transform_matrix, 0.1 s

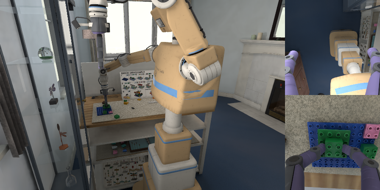R 397 -546 63, 0 0 -100, -6 100 0, 26, tips 0 -19 147, 0 23 148. L 398 182 546, 4 0 -100, 0 -100 0, 126, tips 0 75 146, 0 -74 147. Base. Camera 390 804 641, -22 -91 -35, -97 23 -1
right matrix: -0.998 -0.056 0.000 0.397 -0.056 0.998 -0.001 -0.546 0.000 -0.001 -1.000 0.063; gripper: 0.026; thumb: 0.000 -0.019 0.147; index: 0.000 0.023 0.148
left matrix: 0.999 0.000 0.043 0.398 0.000 -1.000 0.001 0.182 0.043 -0.001 -0.999 0.546; gripper: 0.126; thumb: 0.000 0.075 0.146; index: 0.000 -0.074 0.147
base: 0.000 0.000 0.000

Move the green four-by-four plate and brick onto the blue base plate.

right matrix: -0.998 -0.056 0.001 0.397 -0.056 0.998 -0.001 -0.546 -0.001 -0.001 -1.000 0.064; gripper: 0.010; thumb: 0.000 -0.007 0.143; index: 0.000 0.003 0.141
left matrix: 0.999 0.000 0.043 0.397 0.000 -1.000 0.000 0.182 0.043 0.000 -0.999 0.546
base: 0.010 0.000 0.000
